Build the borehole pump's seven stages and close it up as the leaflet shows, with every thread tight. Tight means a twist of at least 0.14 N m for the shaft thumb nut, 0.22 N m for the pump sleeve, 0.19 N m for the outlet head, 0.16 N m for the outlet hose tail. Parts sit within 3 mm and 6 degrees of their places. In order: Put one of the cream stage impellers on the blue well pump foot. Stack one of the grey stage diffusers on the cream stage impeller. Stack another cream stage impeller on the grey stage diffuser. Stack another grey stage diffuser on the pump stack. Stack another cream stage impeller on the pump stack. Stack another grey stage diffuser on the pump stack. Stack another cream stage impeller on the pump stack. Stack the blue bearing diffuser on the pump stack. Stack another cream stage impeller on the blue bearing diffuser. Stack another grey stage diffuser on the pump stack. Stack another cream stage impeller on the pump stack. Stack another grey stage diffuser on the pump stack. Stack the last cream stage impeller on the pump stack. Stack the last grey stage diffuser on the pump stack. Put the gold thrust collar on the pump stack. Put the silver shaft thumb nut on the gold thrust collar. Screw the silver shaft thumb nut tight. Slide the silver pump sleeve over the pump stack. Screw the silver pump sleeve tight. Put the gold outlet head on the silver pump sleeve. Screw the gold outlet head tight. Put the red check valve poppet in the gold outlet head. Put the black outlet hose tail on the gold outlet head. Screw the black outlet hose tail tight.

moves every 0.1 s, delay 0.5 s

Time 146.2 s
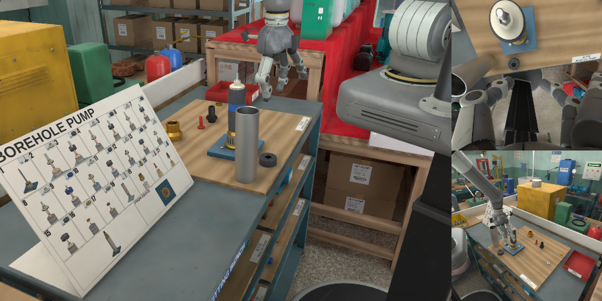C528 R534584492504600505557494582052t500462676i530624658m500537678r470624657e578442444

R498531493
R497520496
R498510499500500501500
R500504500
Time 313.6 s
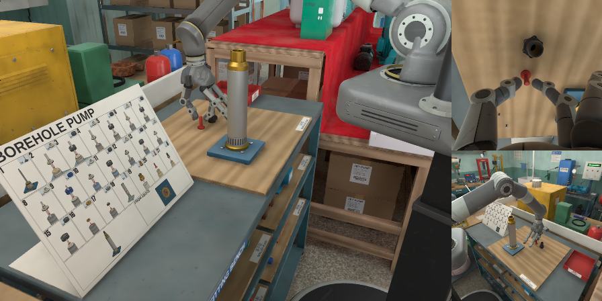C528 R478621544506600496590492457018t500479676i530622659m500520678r470625657e544493511

Rt500505498i500499500m500492497r500495504
Rt500508496i500495504m500489495r500493506
Ri500493506r500492506
R501498500t500508497i500494505m500489496r500492506
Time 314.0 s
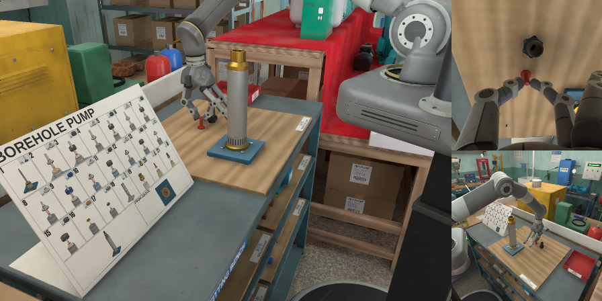C528 R478621544506600496590492457010t500484676i530622659m500516678r470625657e544493511

R501490499t500507498i500495503m500490497r500492506
R503480498t500506498i500496503r500492505
R509467494i500498501m500491497r500492505e514474494
R516456491r500492505e521464491
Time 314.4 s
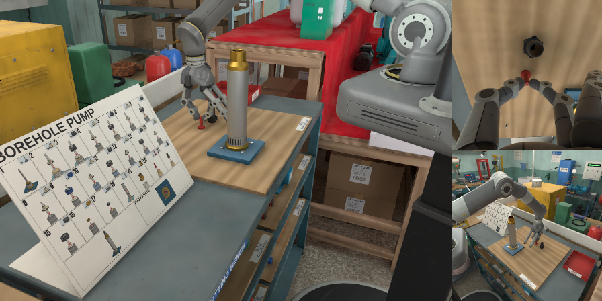C528 R478621544506600496590492457007t500484676i530617663m500515678r470621660e544493511

R522452489r500492505e525460487
R524454486i500497502r500492505e526460484
R525455485e527462482
R525455485t500505498i500496502e527465480
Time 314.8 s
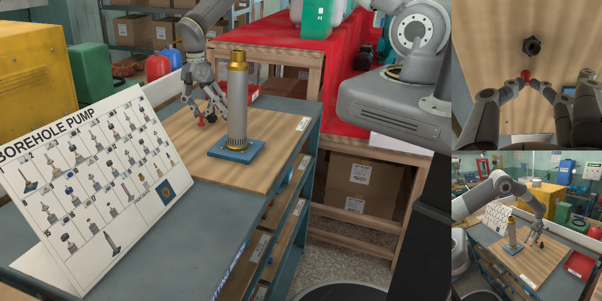C528 R479617544506600496590493457007t500485676i530607671m500515678r470611668e545489510

R525454485i500499500r500499500e528468478
R526454485r500500499e529470476
R526454485i500497501e529472474
R524454484i500496502r500499500e527474473
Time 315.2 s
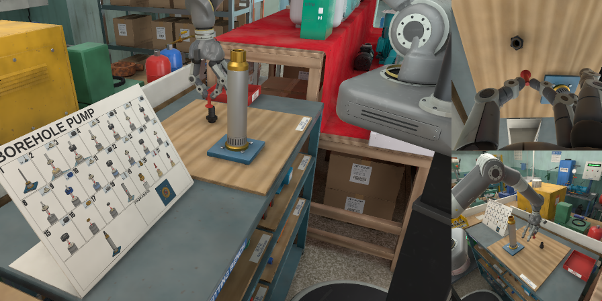C528 R487597539506600496590494457007t500485676i530607670m500515678r470601674e556472504

R523455482i500495502e526477471
R521456480i500496502e525480469
R519456476e524482468
R515457472
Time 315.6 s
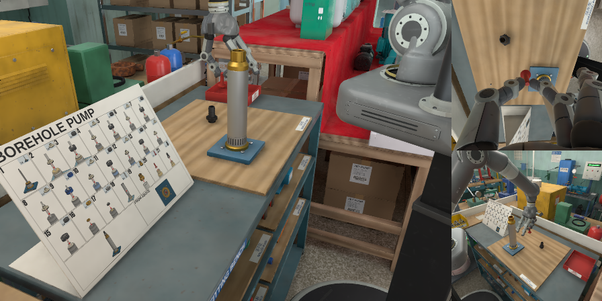C528 R498577532505600497590494457007t500485676i530604672m500515678r470598675e569457494

R506466467
R497476464
R491486465
R489494469
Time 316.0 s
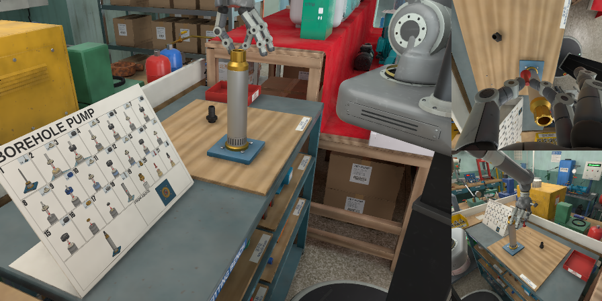C528 R508559525505600497590494457007t500485676i530599674m500515678r470597675e581446480

R492501479
R496505489
R499505496
R500502499
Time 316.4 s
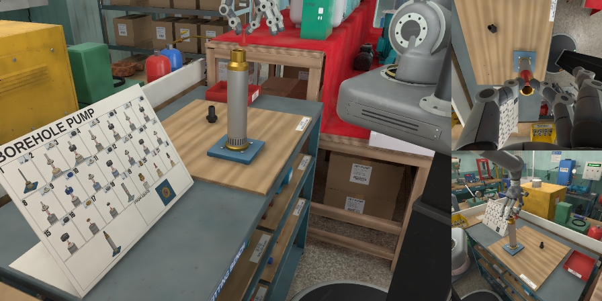C528 R512542510506600497590493457007t500485676i530598675m500515678r470597675e589440466

hold
hold
hold
hold
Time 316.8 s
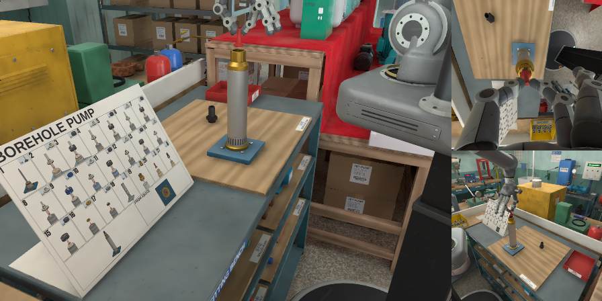C528 R509541501506600496590493457007t500485676i530598675m500515678r470597675e589440464

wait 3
R500502500499500499500
R499504501499500498500
R499506501499500498500
R499507500
R500508500
R501508500
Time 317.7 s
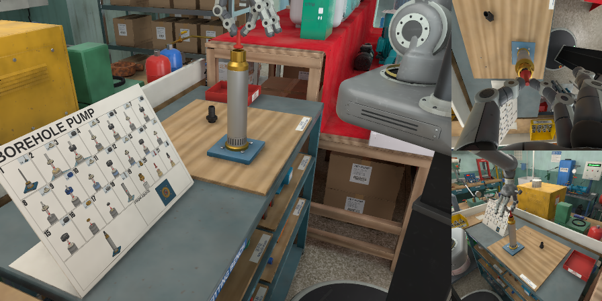C528 R508542500506600496590492457007t500485676i530598675m500515678r470597675e589440464

R500509500
R500510500
R500509499
R500506500
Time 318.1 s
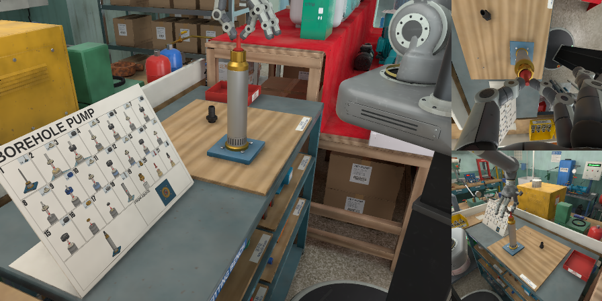C528 R508544500509599494590490458007t500485676i530598675m500515678r470597675e587441467

R500503500
hold
hold
R500500500500499500500t500504499m500493497
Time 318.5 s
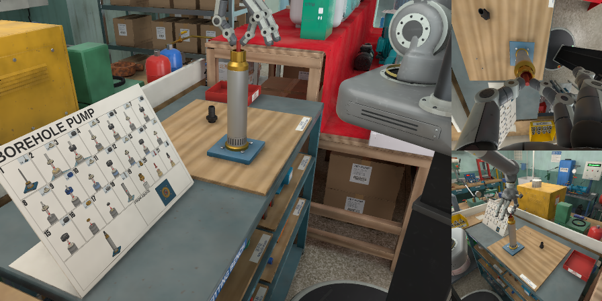C528 R508548500509599494590490458007t500485676i530598675m500515678r470597675e586441468

Rt500501500m500498499
Rt500499500m500501500
R500499500t500498500m500502500
R501493503t500496500m500503500
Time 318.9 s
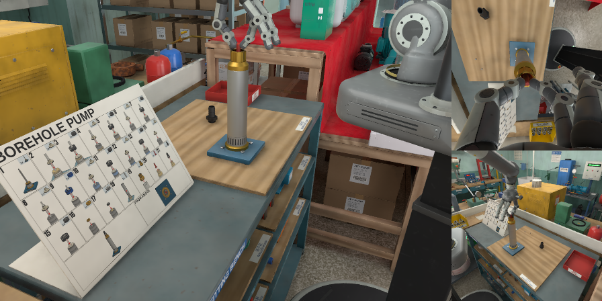C528 R508550500509599494590490458007t500485676i530598675m500515678r470597675e585441468

R500488507500499500500t500500499m500499500
R498493514500493500500t500495500i500506497m500504500r500507497
R495503521500484500500t500495500i500516491r500515492
R492515525500474500500t500490500i500518489m500508500r500516490
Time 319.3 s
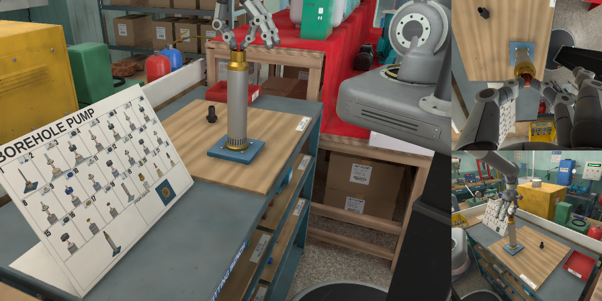C528 R508550500509599494590490458010t500484676i530598675m500517678r470597675e585441468

R490523527500467501500t500496500i500515489m500502500r500516489
R489530529500464501500t500494500i500512491m500504500r500513490e486514530
R488535531501464501500i500509493m500503500r500510492
R487538534501464501500t500496500m500504500
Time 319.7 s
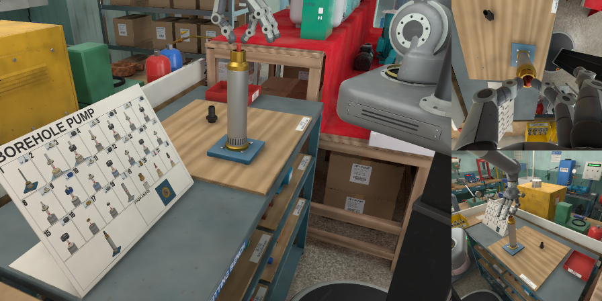C528 R508547505509599495593490466015t500481676i530601674m500519678r470601673e585441469

R487538533500463501500t500497500
R487538532500463502500i500501499
R488538533500463502500t500498500m500502500r500501499
R488537533500463502500e491527535
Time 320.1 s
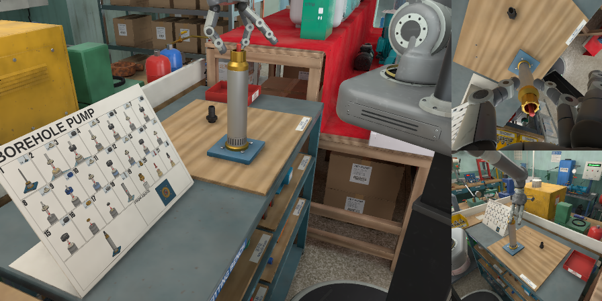C528 R504558517510599500598490516028t500474676i530622660m500524678r470620661e579446480

R487537532500464502500t500498500m500502500e493529535
R488537532500464501500i500502498e493531532
R488537532501464501500e494533531
R489535529500464502500t500499500e496532528
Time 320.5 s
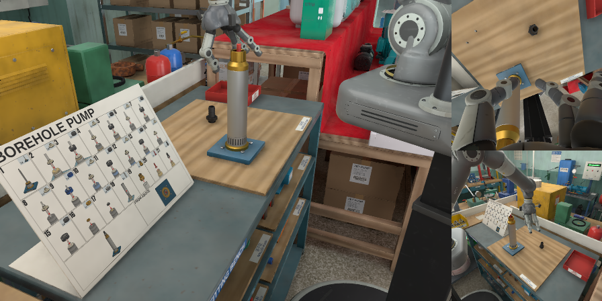C528 R498575532508600504574492567034t500470676i530624658m500527678r470624657e572456495

R491533526500466502500e497531525
R493532522501475501500
R493531516501485501500
R495524509
